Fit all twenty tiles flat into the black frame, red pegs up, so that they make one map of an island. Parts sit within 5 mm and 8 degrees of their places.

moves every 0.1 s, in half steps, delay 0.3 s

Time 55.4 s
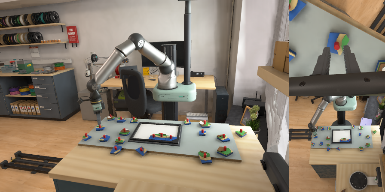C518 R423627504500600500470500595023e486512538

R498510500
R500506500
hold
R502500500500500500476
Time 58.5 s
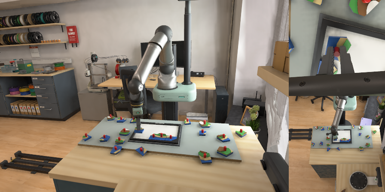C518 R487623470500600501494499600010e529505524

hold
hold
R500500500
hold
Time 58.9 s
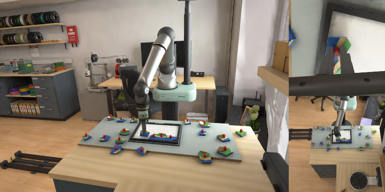C518 R491625468500600500496500600010e530506523

R500502500
R500506500500498498500
R500510500
R500514500
R500514502
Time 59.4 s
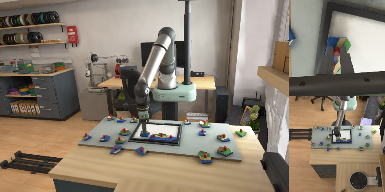C518 R491626468501600500495500600010e530506523

R498514500
R500510500
R502508498
R502504498
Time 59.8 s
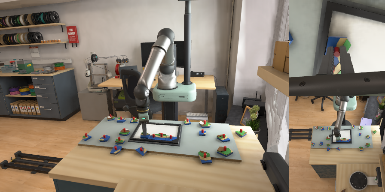C518 R491629468501600500495500600010e529508522

R500504498
hold
hold
R500502500500500500515
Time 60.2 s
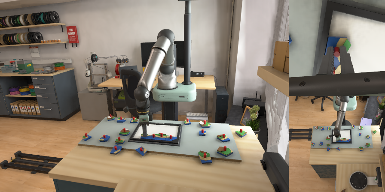C518 R492630468501600500495500600010e529509521

R500502500500500500514
hold
hold
R500496500
R500490500
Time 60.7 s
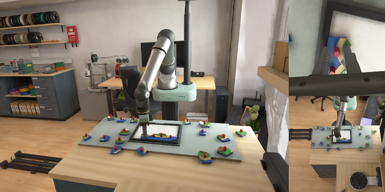C518 R492630468501600500495500600024e529509521

R500482500
R500474500
R510474501
R526480502
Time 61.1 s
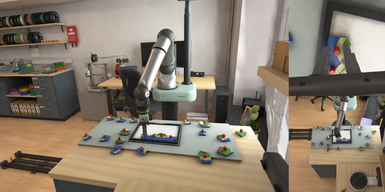C518 R492628468501600500495500600024e529508522

R552486502
R576494504500502500500
R598500505
R614500505
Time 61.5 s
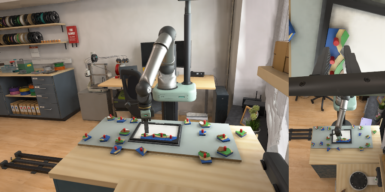C518 R497623468501600500495500600024e533504525

R622500505500502500500
R626500506
R626500506
R624500505500502500500
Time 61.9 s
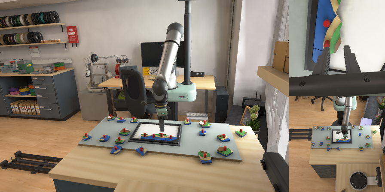C518 R521623470501600500496500600024e547500528

R622500505
R618500505
R604500504
R586502505500502500500
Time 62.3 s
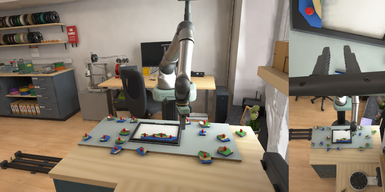C518 R549623471500600500498500600024e562499533

R558502502
R532502500
R514500501
hold
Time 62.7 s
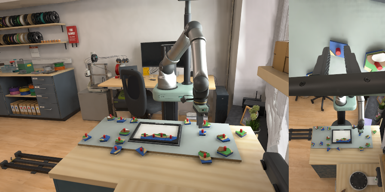C518 R568623472500600500499500600024e572500536

hold
hold
hold
hold
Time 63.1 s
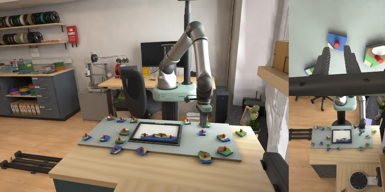C518 R570623472500600500498500600024e573500536

R500510500
R500520500
R500528498
R500530498
R500528500
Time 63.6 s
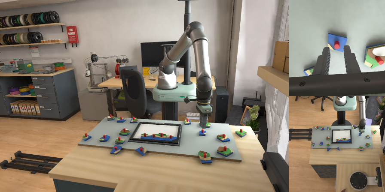C518 R570626472500600500499500600024e573502535

R500520500
R500510500
R500504502
R498502502
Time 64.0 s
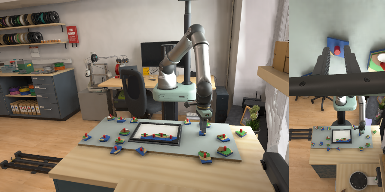C518 R570631472500600500498500600024e573505532

R500502500500500500476
R500500500
hold
hold
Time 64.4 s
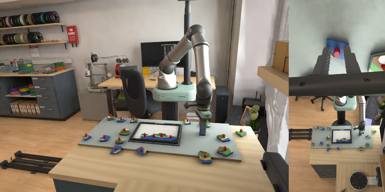C518 R569632472500600500498500600012e573505532

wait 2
R500488500
R498474500
R494460500500496500500
R486452499500492500500
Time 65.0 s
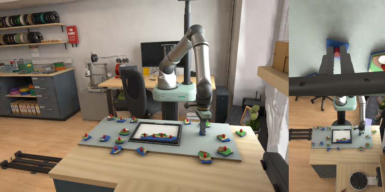C518 R570632472500600500498500600010e573505533

R464458499502482500500
R440468497502470500500
R414484497500456500500
R396494500500446500500
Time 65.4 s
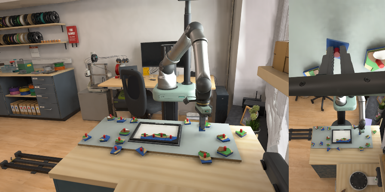C518 R567623472500600500494501600010e570499536

R386500499500440500500
R382500497500438500500
R380500499500436500500
R380500499500436500500
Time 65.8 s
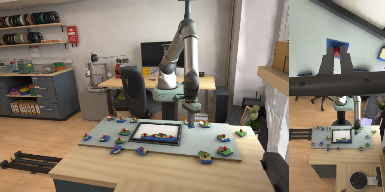C518 R547619472500600500459500591010e554496534

R380500497500436500500
R380500497500438500500
R378500499500438500500e422514498
R382500499500438502500
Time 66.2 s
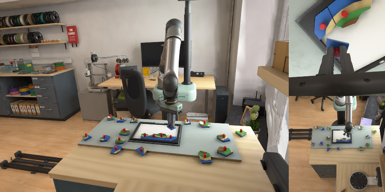C518 R521620471500600500421500562010e535496531

R392504498500442502500
R406512499500450500500
R430518499500462500500
R454520498500476500500
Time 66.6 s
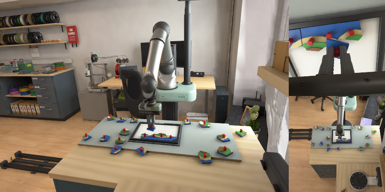C518 R495620470500600500402500519010e518500531

R478518498498488502500
R492514501
R500506500500500500500
hold
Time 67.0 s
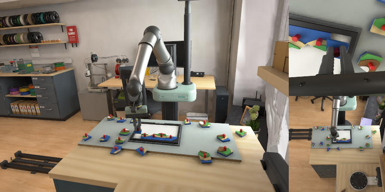C518 R481624470500600501400500494010e509504530

hold
hold
R500502502
R500506502
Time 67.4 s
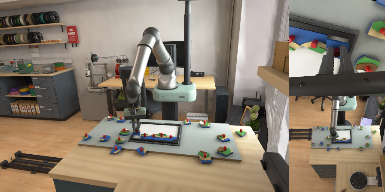C518 R481625470500600500400500493010e509505530

R500512502500498500500
R500516500
R500518500
R500516500
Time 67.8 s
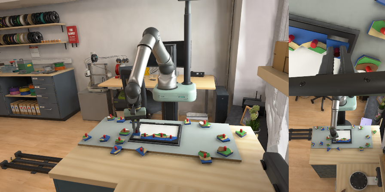C518 R481626470500600500400500493010e508505530

R500512498
R500508498
R500506498
hold
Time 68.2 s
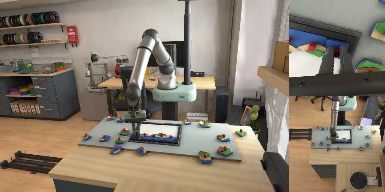C518 R480630470500600500400500493010e508507528

hold
hold
R500500500500500500514
hold
hold
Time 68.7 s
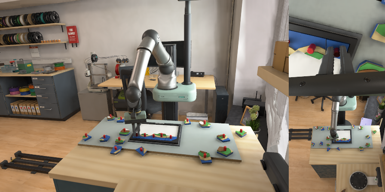C518 R480630470500600500400500493010e508508528

hold
R500496500
R500488500
R502476498
R506466494
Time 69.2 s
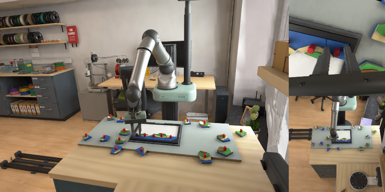C518 R480630470500600500400500493024e508508528

R521466486
R540474475500502498500
R561482459
R580492444500502498500
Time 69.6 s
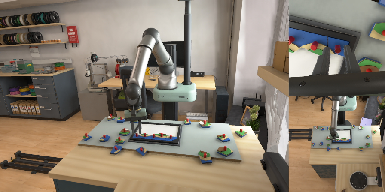C518 R482625469500600500400500493024e510504530

R595500437498504498500
R601502434498504496500
R601500434498502496500
R602500432498502496500
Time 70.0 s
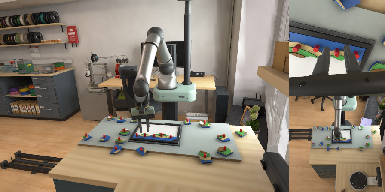C518 R497621459501600500400501494024e518506525

R602500432498504496500
R602500432
R602500432498504498500
R601502432498504498500
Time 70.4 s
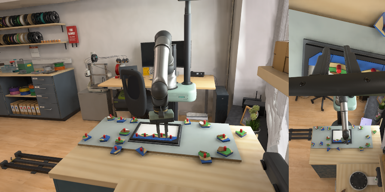C518 R519621444504600499400504497024e529513519

R595502435498502496500
R587502442498502496500
R570500455
R551500468498502498500
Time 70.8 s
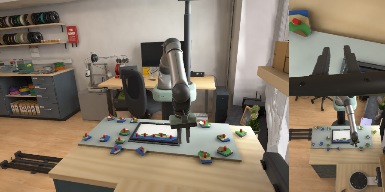C518 R542621430506600498400506500024e540526512

R528500480
R511500493
hold
hold
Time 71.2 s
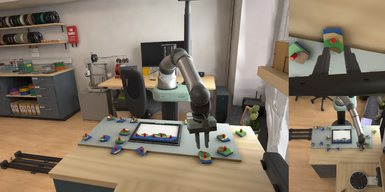C518 R556622421508600498400508501024e545537508

hold
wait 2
R498506498502500500500
R498512496
R498520496504500498500
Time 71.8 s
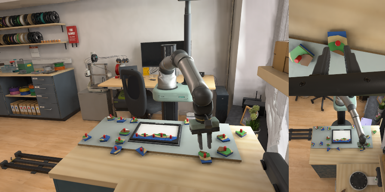C518 R556622420508600497400508501024e545537508

R500522498
R500528498
R502528500
R502526502
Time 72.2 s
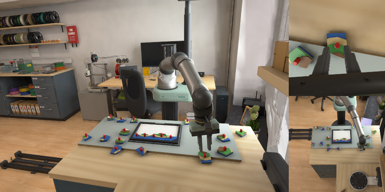C518 R556625420509600500400509501024e545543507

R502520500
R502512500
R502506500
hold
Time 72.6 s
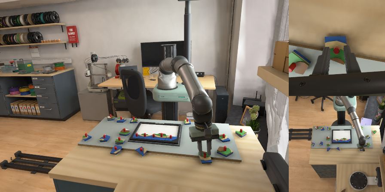C518 R556630420509600500400509501024e545546506

R500502500500500500476
hold
R500500500
hold
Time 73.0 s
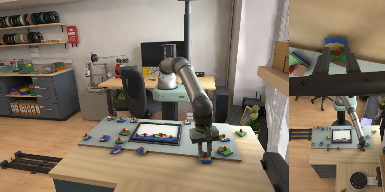C518 R557632420509600500400509501024e545546506

hold
hold
R500486500
R500470500
R500452500
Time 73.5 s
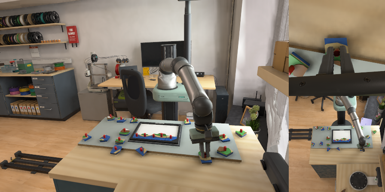C518 R557632420509600500400509501010e545546506

R498446502500498500500
R491452513498490502500
R484464529496478502500
R472478550492462501500
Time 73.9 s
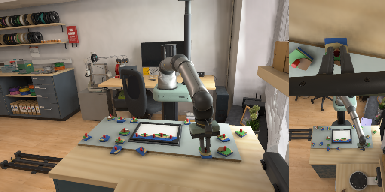C518 R556623420509600499400509500010e545540507

R463492569490446501500
R453498585486434499500
R449500594484428497500
R448500598484426495500
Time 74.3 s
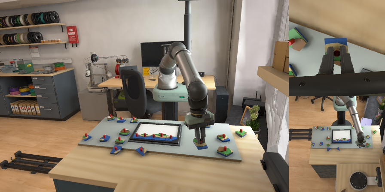C518 R551618430508600496404507472010e540520514

R448500598486424493500
R449506596487426491500
R451512591489430489500
R460518575493440489500
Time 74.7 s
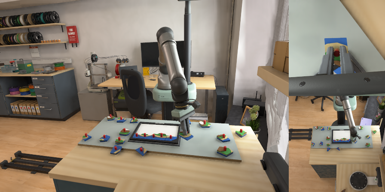C518 R539618451516598490434503425010e523503527

R470520558495454492500
R481520537498472494500
R491514519500486496500
R496508506500494498500
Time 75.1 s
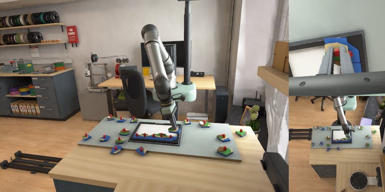C518 R530621468527596493473500404010e504501535

hold
hold
hold
R500502500500502498500
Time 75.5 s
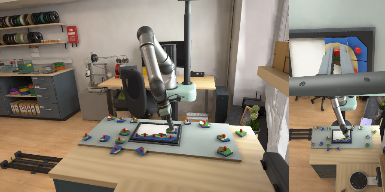C518 R529623470530595494480500402010e500502536

R500506500
R500510500500502498500
R500512500
R500512500
R500512500
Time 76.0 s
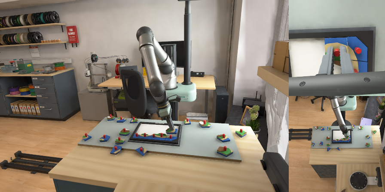C518 R529624470531595494479501402010e499503536

R500514500
R500514500
R500510498
R500506496
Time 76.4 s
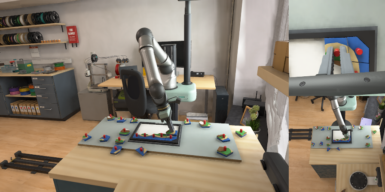C518 R529627470531595494479501402010e499505534

R500506498
hold
R500502500
hold
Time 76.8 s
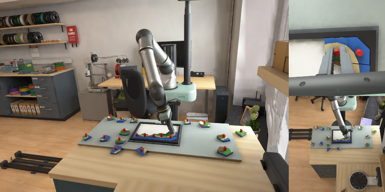C518 R529629469531595494479501402010e499507533

hold
R500502500500500500514
hold
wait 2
R500496500
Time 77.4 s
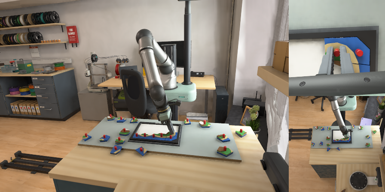C518 R529629469530595494479501402024e499507533

R500488500
R500478500
R500470500
R492468505500504500500
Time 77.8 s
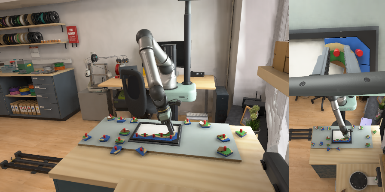C518 R529628469531595494479501402024e499506534

R477474516502508502500
R455484533502516504500
R434494549502526506500
R411498563503534508500
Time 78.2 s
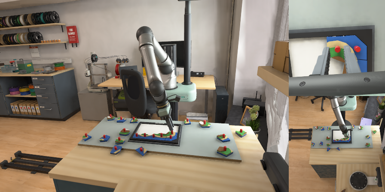C518 R526622471530595493476501403024e499501538

R396500574505540508500
R392500578505544508500
R390500580505544510500
R390500580507542509500e497476538
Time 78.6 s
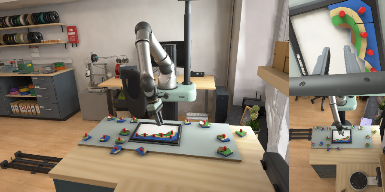C518 R508621484522597489453501412024e497494548

R390500580507542509500
R390500580509542509500
R389500582510544507500
R390500580510544507500
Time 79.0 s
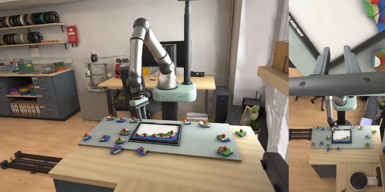C518 R483621501512599488426500432024e495489557

R390500580510542505500
R392502578512542505500
R394502576512542505500
R407500567510536503500
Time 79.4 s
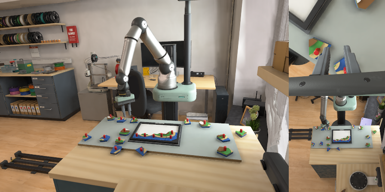C518 R459621519504600492408500460024e490488563

R424500554508528503500
R447500538506520502500
R472500522502512500500
R487500509502506500500
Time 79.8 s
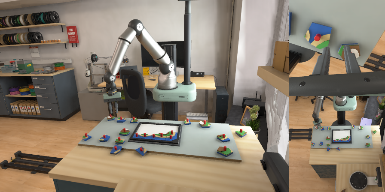C518 R438621534500600499401500486024e485491565

hold
hold
hold
hold
